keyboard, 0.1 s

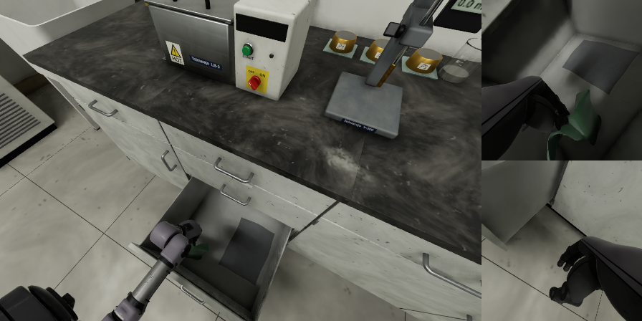R 223 813 -224, -21 90 -38, 43 43 79, 41, tips 15 19 124, 23 75 125, 5 75 125, -11 40 66, -27 38 59. L -211 875 144, -20 96 -21, -67 -30 -68, 0, tips 13 -40 124, 21 -49 125, 5 -48 125, -12 -43 55, -28 -40 51. Base. Head 29 57. Camera 1170, 0 84 54, 100 0 0

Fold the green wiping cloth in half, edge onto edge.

L> a2 s2 e3
